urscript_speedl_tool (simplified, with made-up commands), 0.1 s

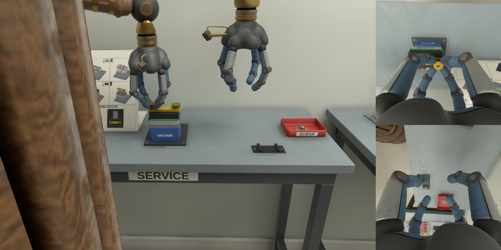R 161 264 856, 0 100 0, 67 0 74, 70, tips 0 -45 179, 44 0 179, 0 45 179, -45 0 179. L -122 328 870, 0 100 0, -73 0 -69, 21, tips 0 20 176, 20 0 177, 0 -21 177, -21 0 177. Base. Camera 465, -1 43 90, 100 2 0

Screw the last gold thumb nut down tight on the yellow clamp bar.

right: speedl(in_tool([0.000, 0.000, 0.000, 0.00, 0.00, 0.00]), a=5)
right: rq_move(164)
right: set_thumb([0.000, 0.000, 0.000])
right: set_index([0.000, 0.000, 0.000])
right: set_middle([0.000, 0.000, 0.000])
right: set_ring([0.000, 0.000, 0.000])
left: speedl(in_tool([0.000, 0.000, 0.000, -0.01, -0.04, 1.76]), a=5)
left: rq_move(247)
left: set_thumb([0.000, 0.000, 0.000])
left: set_index([0.000, 0.000, 0.000])
left: set_middle([0.000, 0.000, 0.000])
left: set_ring([0.000, 0.000, 0.000])
set_base([0.000, 0.000, 0.00])
